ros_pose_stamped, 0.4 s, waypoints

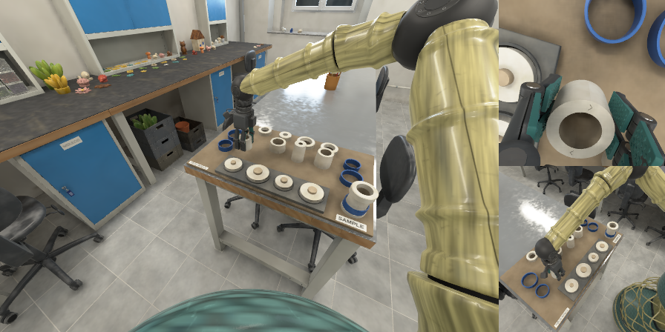R 794 34 946, -1 0 -100, 89 -45 -1, 59. Base. Camera 134 1 1401, 74 1 -67, 2 -100 0
pose: {position: {x: 0.7941, y: 0.0342, z: 0.9460}, orientation: {x: -0.852, y: -0.523, z: 0.003, w: 0.002}}
gripper: {position: 0.0588}
base: {forward: 0.0000, left: 0.0000, turn_left: 0.000}

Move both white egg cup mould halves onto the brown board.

pose: {position: {x: 0.8665, y: -0.0034, z: 0.9167}, orientation: {x: -0.853, y: -0.523, z: 0.000, w: -0.001}}
gripper: {position: 0.0468}
base: {forward: -0.0001, left: 0.0000, turn_left: 0.000}
